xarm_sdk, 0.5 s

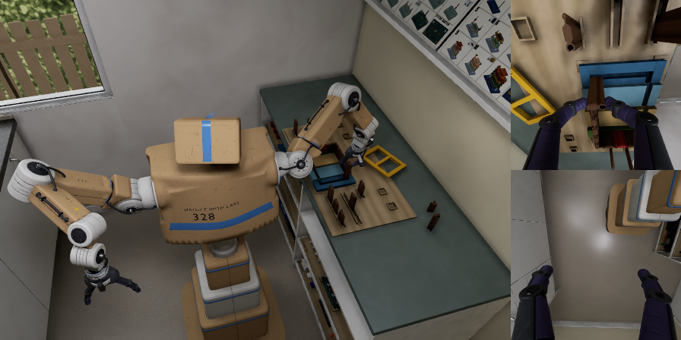R 254 -381 269, 0 0 -100, 0 100 0, 126, tips 0 -74 146, 0 74 147. L -192 635 122, -22 2 -97, -3 -100 -1, 22, tips 0 20 145, 0 -19 147. Base. Camera 890 -92 1390, -67 17 -72, 26 97 -1
right.set_servo_cartesian([254.0, -380.6, 268.9, 180.0, -0.1, 180.0])
right.set_gripper_position(850)
right.move_thumb(0.0, -74.4, 146.1)
right.move_index(0.0, 73.6, 146.7)
left.set_servo_cartesian([-192.4, 635.3, 121.7, -179.2, 12.9, -1.5])
left.set_gripper_position(151)
left.move_thumb(0.0, 19.9, 145.4)
left.move_index(0.0, -19.1, 146.6)
base.move(0.0, 0.0, 0.0)

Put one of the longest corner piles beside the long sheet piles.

right.set_servo_cartesian([253.9, -380.5, 269.0, 179.9, -0.1, 180.0])
left.set_servo_cartesian([-192.3, 635.5, 109.5, -179.2, 12.9, -1.5])
left.set_gripper_position(49)
left.move_thumb(0.0, 11.0, 142.1)
left.move_index(0.0, -5.7, 142.3)
